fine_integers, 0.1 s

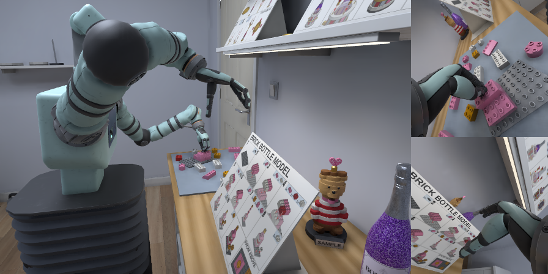R 411 -267 383, 16 -27 -95, 93 -27 24, 81, tips 13 -10 103, 18 89 104, 3 89 105. L 460 313 64, 1 0 -100, -44 90 0, 0, tips 11 -40 102, 17 -38 103, 3 -38 104. Base. Camera 228 -883 504, 19 94 -29, 98 -20 -2
41086,-26715,38307,22774,16664,-436,8060,1266,-1027,10333,1782,8898,10428,342,8947,10526,46010,31288,6445,-7114,30519,-38,0,1054,-4012,10244,1692,-3807,10332,269,-3800,10354,0,0,0

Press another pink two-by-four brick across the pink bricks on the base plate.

41239,-26599,38312,22764,16659,-453,8060,1259,-1023,10334,1784,8896,10429,338,8944,10527,45990,31416,5394,-7171,30623,12,0,1480,-5383,9621,1656,-3060,9949,402,-3301,10149,0,3,0
